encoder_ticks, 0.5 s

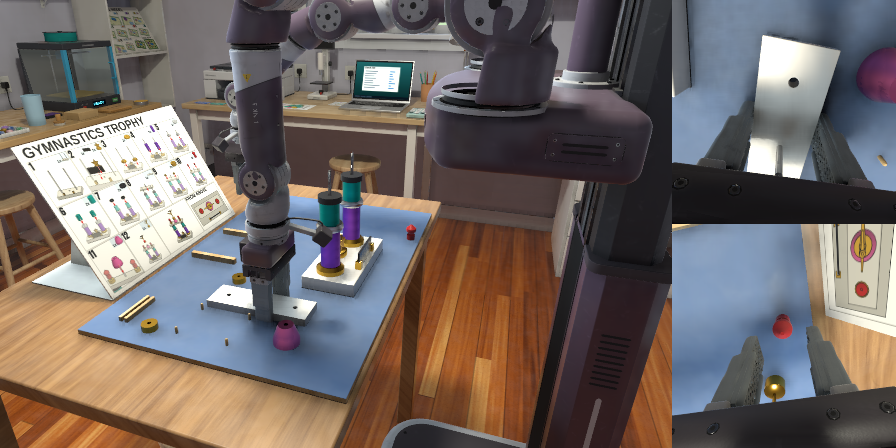R joints 0 89 -5 49 0 46 91, 602 -186 76, 0 0 -100, 100 -1 0, 42. L joints -3 51 49 81 6 0 -3, 369 174 22, 0 0 -100, -1 100 0, 54. Torso joints 806. Base. Camera 41 790 471, 30 -86 -40, -94 -33 0
2045,3066,1988,2611,2048,2577,3081,42,2015,2629,2602,2965,2118,2045,2015,54,806,0,0,2048

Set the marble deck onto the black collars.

2045,3065,1989,2612,2048,2575,3081,42,2013,2586,2587,3022,2121,2045,2014,44,806,0,0,2048
